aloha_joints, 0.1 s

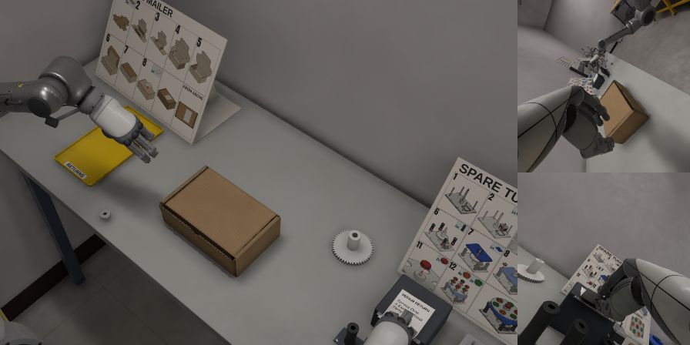R joints 4 19 18 112 34 -39 -12, 642 -482 99, 70 0 -71, 71 -1 70, 0, tips 18 44 133, 26 55 135, 7 57 134, -11 46 61. L joints 41 66 -37 125 86 -51 -38, 587 177 182, 37 -15 -92, 2 99 -15, 30, tips 15 -27 134, 25 -74 135, 6 -73 135, -11 -43 71. Torso joints 762. Base. Camera 61 -630 1202, 49 42 -76, 65 -76 0
[0.720, 1.143, -0.653, 2.188, 1.508, -0.893, -0.659, 0.29, 0.015, -0.027, 0.134, 0.025, -0.074, 0.135, 0.006, -0.073, 0.135, -0.011, -0.043, 0.071, 0.062, 0.337, 0.321, 1.951, 0.588, -0.684, -0.208, 0.00, 0.018, 0.044, 0.133, 0.026, 0.055, 0.135, 0.007, 0.057, 0.134, -0.011, 0.046, 0.061, 0.762, 0.000, 0.000, 0.000]

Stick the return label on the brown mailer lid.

[0.765, 1.112, -0.679, 2.159, 1.482, -0.928, -0.617, 0.29, 0.015, -0.027, 0.134, 0.026, -0.073, 0.135, 0.006, -0.073, 0.135, -0.011, -0.044, 0.071, 0.080, 0.335, 0.337, 1.967, 0.593, -0.694, -0.210, 0.00, 0.017, 0.056, 0.129, 0.024, 0.047, 0.132, 0.006, 0.052, 0.132, -0.011, 0.047, 0.060, 0.762, 0.000, 0.000, 0.000]
